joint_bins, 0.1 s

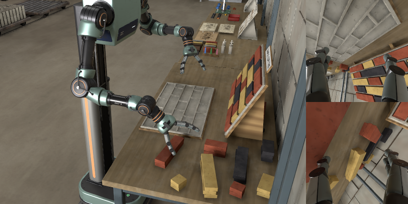R joints -5 24 96 31 -41 -35, 565 -345 953, 75 10 -66, 52 52 67, 126, tips 0 -75 146, 12 74 147, -12 74 147. L joints -16 47 123 59 -69 -116, 422 270 1033, 36 -40 -85, 74 67 0, 126, tips 0 75 145, 12 -74 147, -12 -74 147. Torso joints 880. Base. Camera 879 -1488 1791, -33 81 -48, 92 38 0

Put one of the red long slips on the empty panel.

133 126 127 125 111 138 255 128 128 128 128 128 128 128 128 128 128 128 128 128 128 128 255 128 128 128 128 128 128 128 128 128 128 128 128 128
